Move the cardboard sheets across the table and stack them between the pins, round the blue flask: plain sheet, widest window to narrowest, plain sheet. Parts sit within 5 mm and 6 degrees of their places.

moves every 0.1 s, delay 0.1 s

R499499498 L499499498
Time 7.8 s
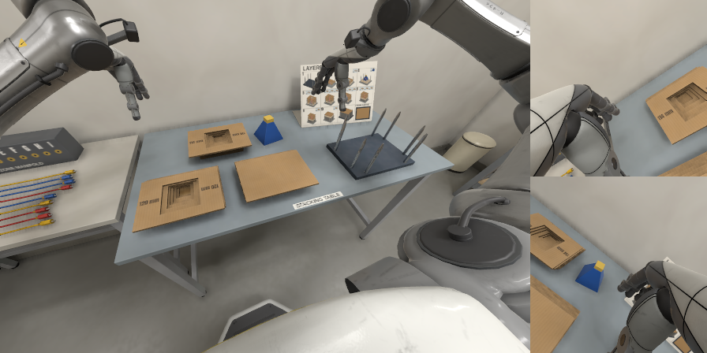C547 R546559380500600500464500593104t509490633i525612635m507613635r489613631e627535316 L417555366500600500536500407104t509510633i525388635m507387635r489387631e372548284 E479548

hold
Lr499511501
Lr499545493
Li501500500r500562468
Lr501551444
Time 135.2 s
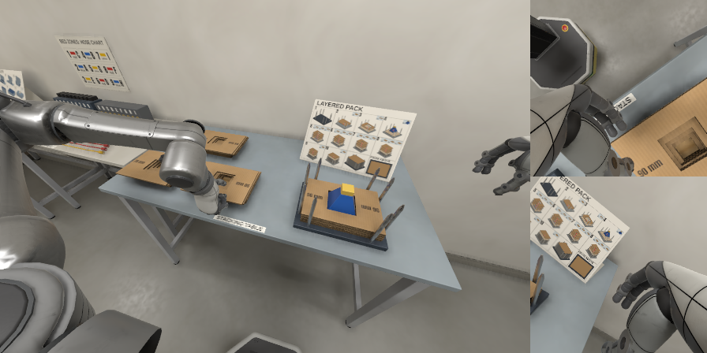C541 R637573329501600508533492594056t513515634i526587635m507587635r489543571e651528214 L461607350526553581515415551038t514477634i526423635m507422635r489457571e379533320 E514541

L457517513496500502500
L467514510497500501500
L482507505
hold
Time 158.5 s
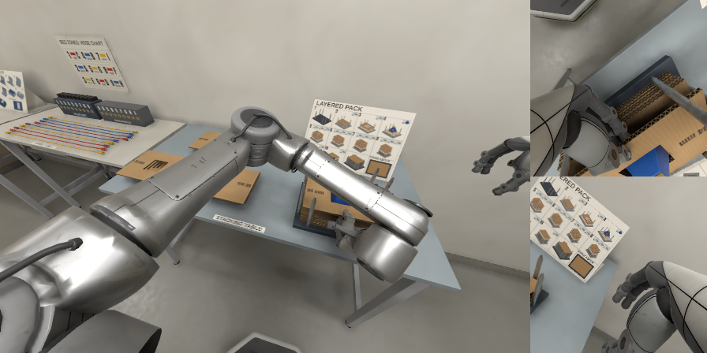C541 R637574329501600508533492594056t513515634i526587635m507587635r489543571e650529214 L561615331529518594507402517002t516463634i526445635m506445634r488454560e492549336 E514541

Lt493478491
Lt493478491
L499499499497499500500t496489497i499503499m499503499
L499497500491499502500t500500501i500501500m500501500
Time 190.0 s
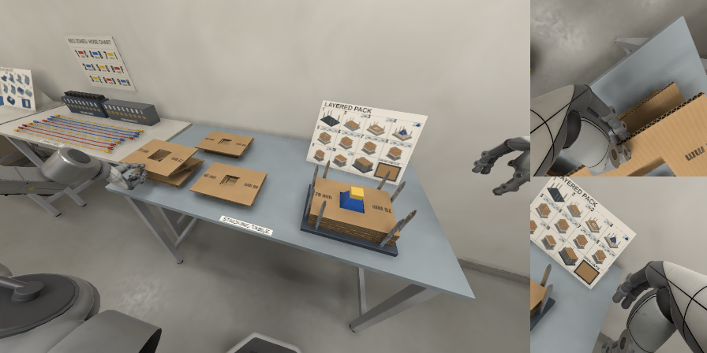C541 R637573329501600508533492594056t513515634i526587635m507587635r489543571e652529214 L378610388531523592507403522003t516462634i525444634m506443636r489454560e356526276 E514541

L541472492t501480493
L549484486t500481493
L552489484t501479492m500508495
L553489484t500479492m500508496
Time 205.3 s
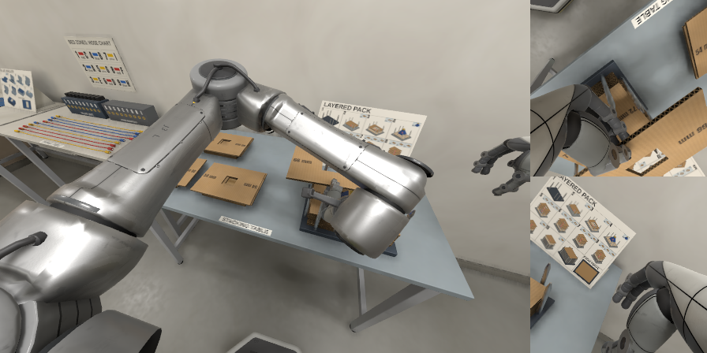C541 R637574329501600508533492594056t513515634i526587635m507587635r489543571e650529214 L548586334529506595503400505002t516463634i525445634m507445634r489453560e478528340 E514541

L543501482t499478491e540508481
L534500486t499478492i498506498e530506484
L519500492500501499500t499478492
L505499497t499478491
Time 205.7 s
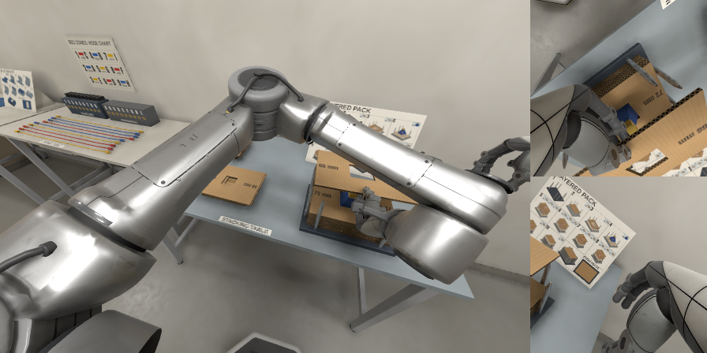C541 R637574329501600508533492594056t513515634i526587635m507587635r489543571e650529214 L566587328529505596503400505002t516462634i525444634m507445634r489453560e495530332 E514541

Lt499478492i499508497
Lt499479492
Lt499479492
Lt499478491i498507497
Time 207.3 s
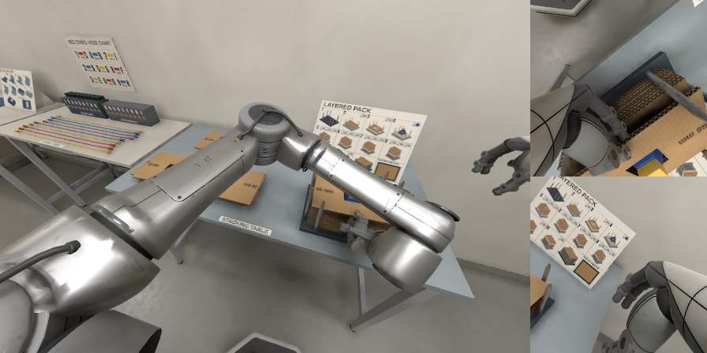C541 R637574329501600508533492594056t513515634i526587635m507587635r489543571e650529214 L566610327532515594506401514002t517462633i525444635m507444634r489453560e497545333 E514541

Lt497478491
Lt497479491
Lt497479491
L498499500t497479491
Lt497478492
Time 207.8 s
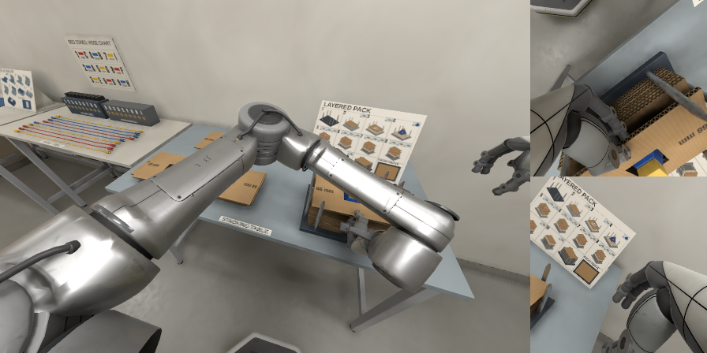C541 R637574329501600508533492594056t513515634i526587635m507587635r489543571e650529214 L566610328532515594506401514002t517462633i525444635m507444634r489453560e497545333 E514541

Lt497479492i499507497
Lt497479492
Lt497478491
L499499500499500500500t497483494i499505498m500504499
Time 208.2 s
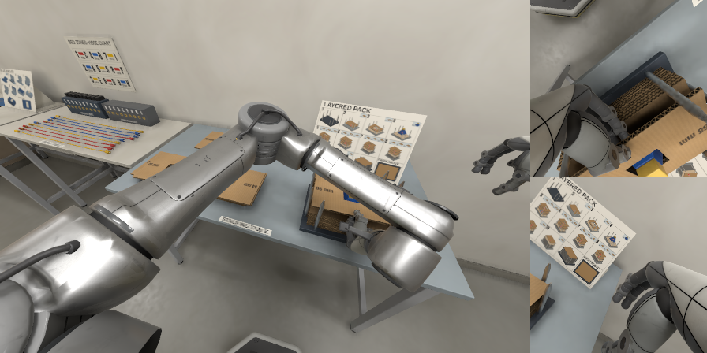C541 R637574329501600508533492594056t513515634i526587635m507587635r489543571e650529214 L566610328532515594506401514002t517462633i525444634m507444634r489453560e496545334 E514541

L499498500494500502500t499494498i499502499m500501499
L499496500489500503500t500501500i499500500m500500499
L499496500486500504500i500499500m500499500
L499496500485500505500
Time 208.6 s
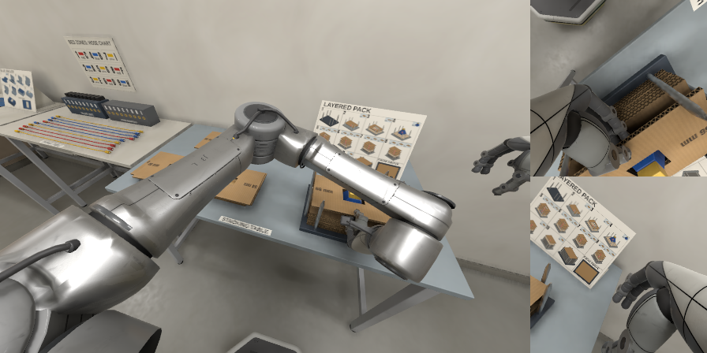C541 R637574329501600508533492594056t513515634i526587635m507587635r489543571e650529214 L566610328531524592508403523004t516464634i525443635m507443634r489453560e494546335 E514541

L499498500485499504500t500500499i500499500m500499500
L499499500486499504500t500503500i500497500m500497500
L499500499486500504500t499507500i501490500m500490500r500501503
L498500498486500504500t498509500i500487500m500486500r500501505
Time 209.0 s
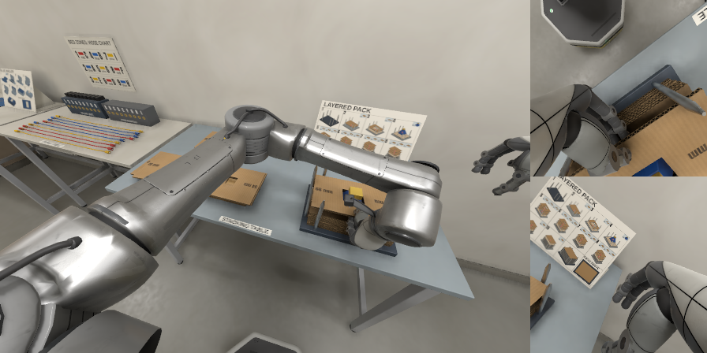C541 R637574329501600508533492594056t513515634i526587635m507587635r489543571e650529214 L566610328528546585514411543008t516465633i525441635m507441635r489453560e490548338 E514541

L497500494t498510501i500487501m500486501r500501506
L495499488497500501500t499508501i500490501m500490501r500501506
L491497479t499504500r500502505
L486496475t500500499i500497500r500502504
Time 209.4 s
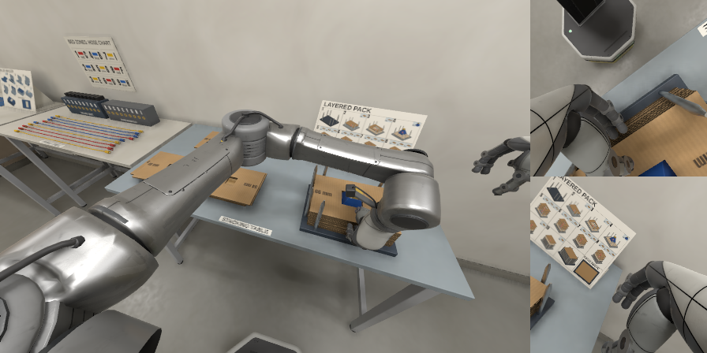C541 R637574329501600508533492594056t513515634i526587635m507587635r489543571e650529214 L565611325526557578518418554035t514477634i526425635m507425635r489455567e488550338 E514541

L471495483499500501500t500499500
L456494495497499501500
L448497507e458496517
L446501514
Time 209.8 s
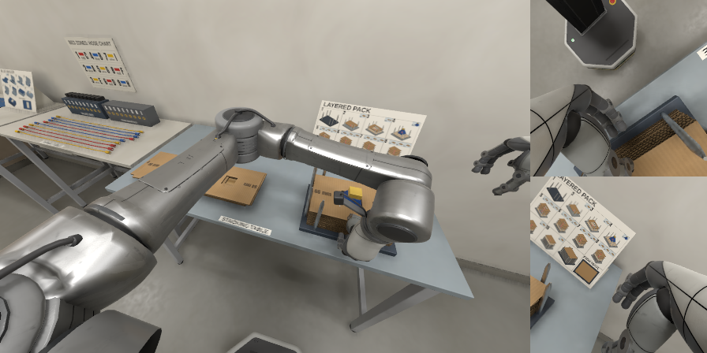C541 R636574329501600508533492594056t513515634i526587635m507587635r489543571e650529215 L554609318526559577519419556038t514477634i526423636m507423636r489457571e482549341 E514541

L447503517499500501500
L448504519
L448505521
L449504524
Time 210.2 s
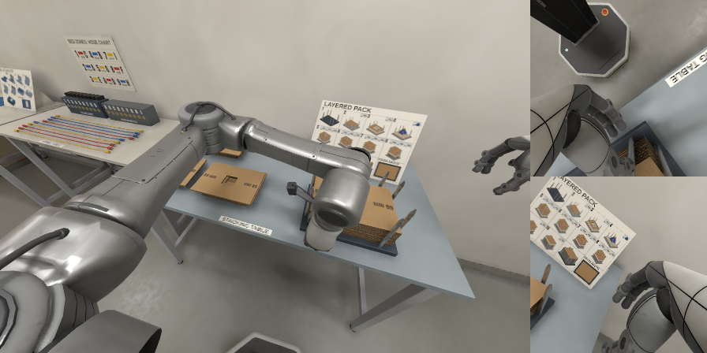C541 R637573329501600508533492594056t513515634i526587635m507587635r489543571e650529214 L533610325526560576519420557038t514477634i526423636m507423636r489457571e460548347 E514541

L451503527
L453503530
L456502534
L459501537e444493489
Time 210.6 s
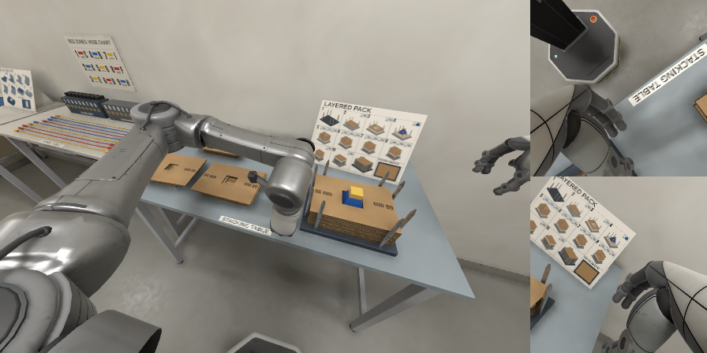C541 R637573329501600508533492594056t513515634i526587635m507587635r489543571e651529214 L512612336526560575519420557038t514477634i526423636m507423636r489457571e434549348 E514541

L462501539e449493487
L464500541e454495485
L464500542e459496484
L465500542
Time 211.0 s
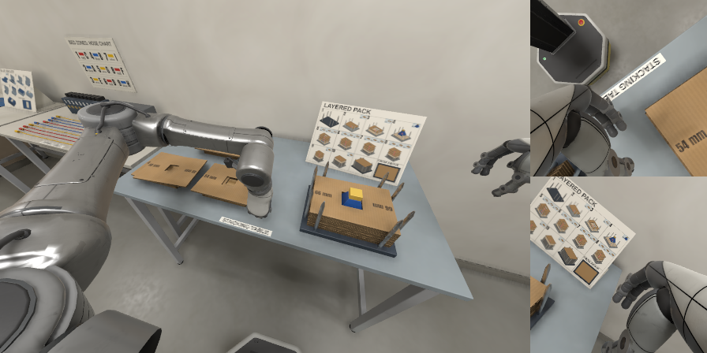C541 R637574329501600508533492594056t513515634i526587635m507587635r489543571e651529214 L496614353525560576519420557038t514477634i526423636m507423636r489457571e411547343 E514541

L465498543
L465500542
L465500542
L465500541
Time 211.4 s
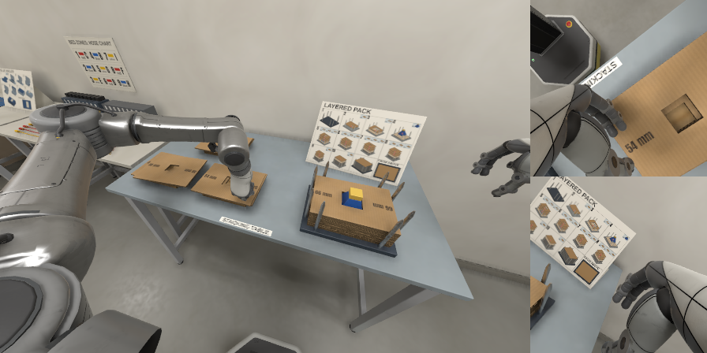C541 R637575329501600508533492594056t513515634i526587635m507587635r489543571e651529214 L482614372525561575519421558038t514477634i526423636m507423636r489457571e397546336 E514541

L465499542
L465499542
L466500542
L465499542
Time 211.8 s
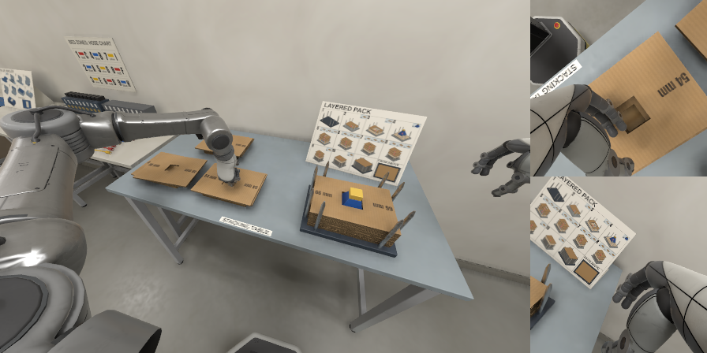C541 R637575329501600508533492594056t513515634i526587635m507587635r489543571e651529214 L468614390525561575519421558038t514477634i526423636m507423636r489457571e389546331 E514541

L466499541
L466500541
L466500542
L467501543
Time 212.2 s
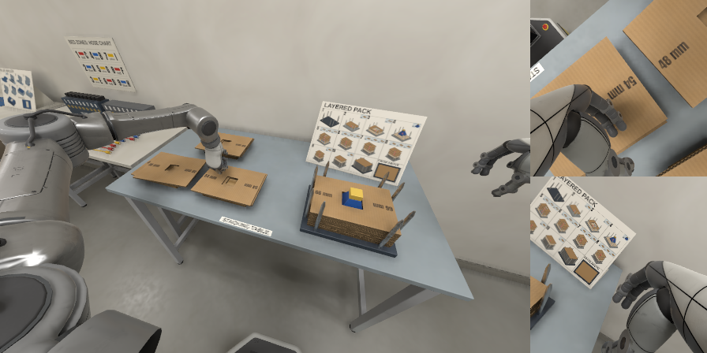C541 R637575329501600508533492594056t513515634i526587635m507587635r489543571e651529214 L453614408525561575519421558038t514477634i526423636m507423636r489457571e387548329 E514541

L469502543
L470503542
L474503538
L480503530
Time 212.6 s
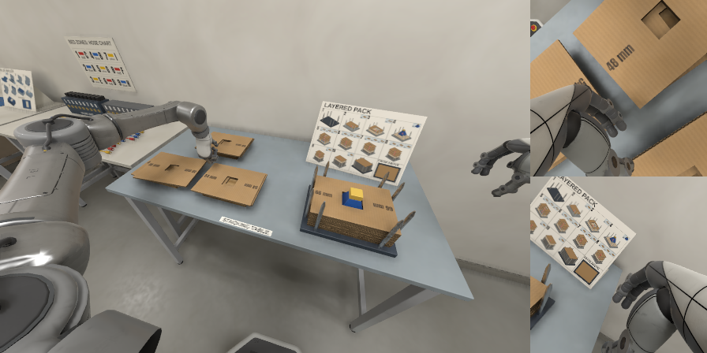C541 R637575329501600508533492594056t513515634i526587635m507587635r489543571e651529214 L439615427526561575519421558038t514477634i526423636m507423636r489457571e391552332 E514541

L489501517
hold
hold
L501499498
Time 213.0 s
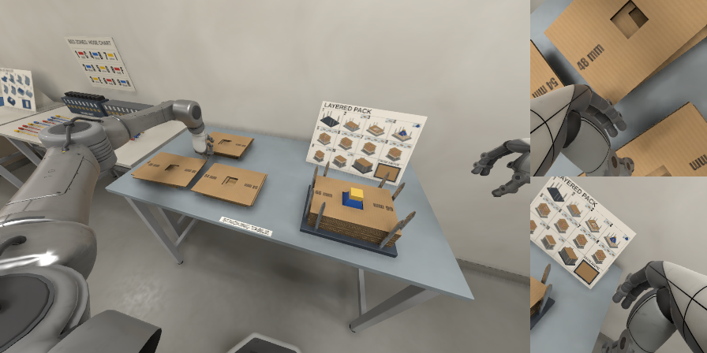C541 R637575329501600508533492594056t513515634i526587635m507587635r489543571e651529213 L433616436525561575519421558038t514477634i526423636m507423636r489457571e396555335 E514541

hold
hold
L501500499
L502500499
